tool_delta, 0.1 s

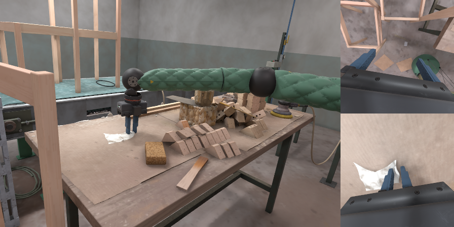R -129 362 858, -1 100 -1, 80 1 60, 19. L -246 174 177, 0 100 0, 71 0 70, 110. Camera 1125, 3 31 95, 100 -8 0

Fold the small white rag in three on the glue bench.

R500499502501500500489 L500500500500500500500
